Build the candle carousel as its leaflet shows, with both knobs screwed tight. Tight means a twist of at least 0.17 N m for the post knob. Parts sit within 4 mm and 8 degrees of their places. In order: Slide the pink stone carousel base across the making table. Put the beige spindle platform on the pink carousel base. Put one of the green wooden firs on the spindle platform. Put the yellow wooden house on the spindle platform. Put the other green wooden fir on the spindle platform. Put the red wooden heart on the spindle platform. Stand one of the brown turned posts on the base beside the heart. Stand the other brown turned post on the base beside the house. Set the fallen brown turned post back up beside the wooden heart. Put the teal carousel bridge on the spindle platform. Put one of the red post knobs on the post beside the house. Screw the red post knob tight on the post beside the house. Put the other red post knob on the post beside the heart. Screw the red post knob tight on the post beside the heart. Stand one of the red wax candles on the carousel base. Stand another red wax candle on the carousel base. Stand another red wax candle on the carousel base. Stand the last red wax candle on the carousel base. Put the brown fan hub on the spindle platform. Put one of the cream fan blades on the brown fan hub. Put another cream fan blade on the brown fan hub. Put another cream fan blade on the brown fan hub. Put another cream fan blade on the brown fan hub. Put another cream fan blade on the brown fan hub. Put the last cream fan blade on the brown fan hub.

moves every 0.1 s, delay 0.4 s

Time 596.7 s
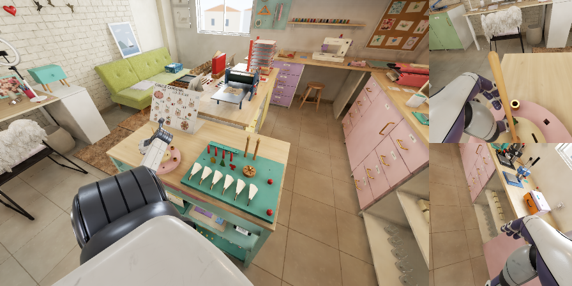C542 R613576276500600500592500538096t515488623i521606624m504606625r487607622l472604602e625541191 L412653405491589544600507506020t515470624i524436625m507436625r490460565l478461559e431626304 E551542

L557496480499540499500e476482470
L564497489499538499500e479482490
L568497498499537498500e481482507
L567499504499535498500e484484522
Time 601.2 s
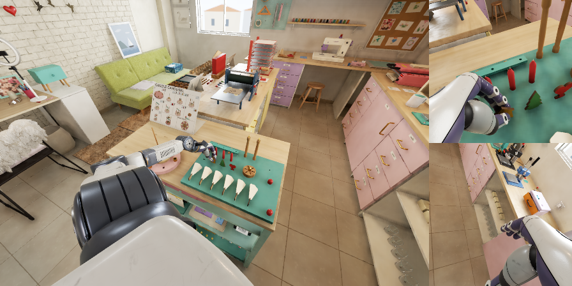C542 R613576276500600500592500538096t515488623i521606624m504606625r487607622l472604602e626541191 L498668400539590481456500410000t515462624i524447625m506446625r490460564l478461558e420602325 E551542

L500482501e493487504
L502477501r500499497l500500498e493485505
L502471503e493484506
L500464507e492480508
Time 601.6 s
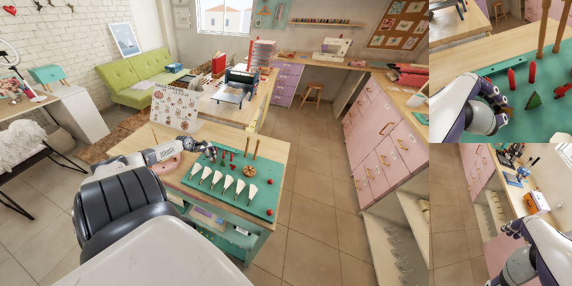C542 R613576276500600500592500538096t515488623i521606624m504606625r487607622l472604602e626541191 L498667400539590481456500410000t515461624i524447625m506446625r490460561l479460555e420602325 E551542

L492458514r499499498l500499498
L481456521
L467460527
L455470530r500498499l500499500
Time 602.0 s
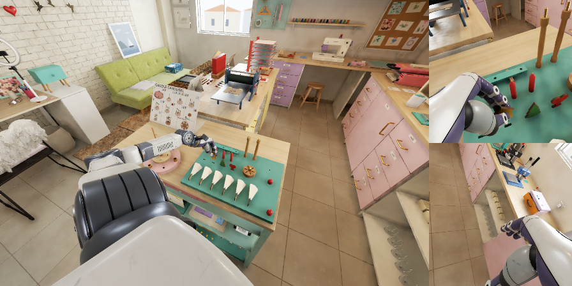C542 R613576276500600500592500538096t515488623i521606624m504606625r487607622l472604602e626541191 L499657401539590481456500410000t515461624i524447625m506446625r490459558l479460553e417597327 E551542

L446480530
L440487528500499500500
L437493525500497500500
L435497522500495500500
